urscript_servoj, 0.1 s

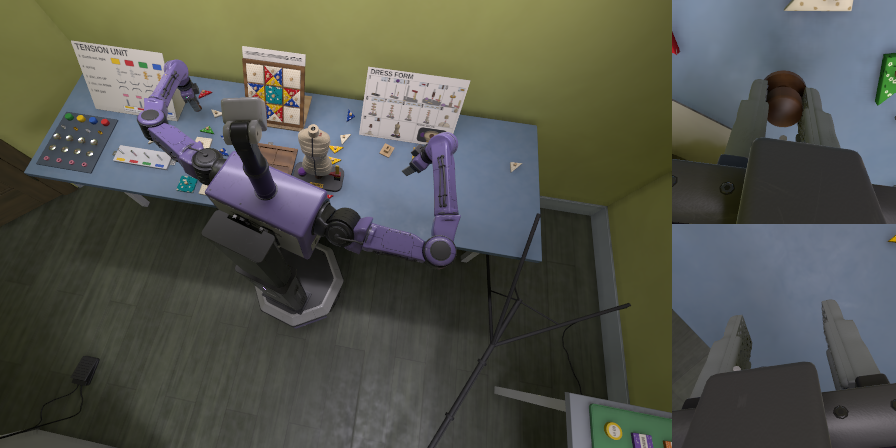R joints 144 86 47 112 -35 -104 -17, 439 -353 244, 8 33 -94, 97 -25 0, 57. L joints 78 83 88 61 -57 -92 -44, 423 684 65, 0 0 -100, -76 -66 0, 26. Torso joints 745. Base. Camera -265 -390 1331, 32 16 -93, 44 -90 -1
servoj([2.5216, 1.5013, 0.8164, 1.9496, -0.6046, -1.8230, -0.3023]) # right
rq_move(101) # right
servoj([1.3550, 1.4474, 1.5395, 1.0617, -0.9980, -1.6013, -0.7763]) # left
rq_move(184) # left
set_torso([0.745])
set_base([0.000, 0.000, 0.0000])

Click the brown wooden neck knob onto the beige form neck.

servoj([2.5219, 1.5024, 0.8166, 1.9500, -0.6046, -1.8237, -0.3020]) # right
servoj([1.3622, 1.4490, 1.5409, 1.0639, -0.9959, -1.6143, -0.7704]) # left
rq_move(211) # left
